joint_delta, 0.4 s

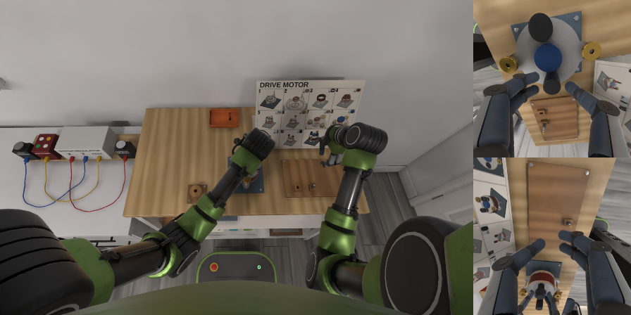R joints 18 -2 121 19 -83 153, 477 -314 1041, 0 0 -100, -98 -22 0, 20, tips 0 -19 145, 12 18 146, -12 18 147. L joints -40 10 98 -17 -72 -154, 488 -76 993, -1 0 -100, 97 -24 -1, 40, tips 0 29 145, 12 -28 146, -12 -28 146. Torso joints 769. Base. Head 0 62. Camera 98 -2 1755, 47 0 -88, 0 -100 0

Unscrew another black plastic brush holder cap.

R500500500500500500499t500500500i500500500m500501500 L500499500500501500492t500496500i500504500m500505500 B500500500
